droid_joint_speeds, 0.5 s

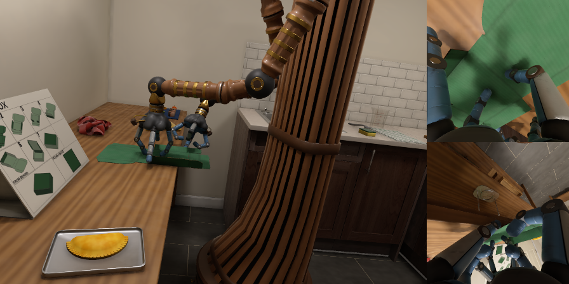R joints -2 -32 8 105 41 -54 -94, 384 -179 852, 43 44 -79, 21 80 56, 18, tips 0 -3 180, 34 0 132, 0 34 132, -34 0 132. L joints -32 16 -5 70 2 -86 -158, 546 -91 860, 0 0 -100, 97 -25 0, 52, tips 0 35 179, 145 0 159, 0 -37 179, -146 0 158. Torso joints 657. Camera 733 1163 1297, -33 -90 -28, -94 30 13

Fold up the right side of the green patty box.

[0.00, 0.01, -0.01, 0.04, -0.04, -0.04, 0.05, 0.98, 0.000, 0.000, -0.001, 0.000, 0.000, 0.000, 0.000, 0.000, 0.000, 0.000, 0.000, 0.000, 0.00, 0.00, 0.00, 0.00, 0.00, 0.00, 0.00, 0.70, 0.000, 0.000, 0.000, 0.000, 0.000, 0.000, 0.000, 0.002, 0.000, 0.000, 0.000, 0.000, 0.000]
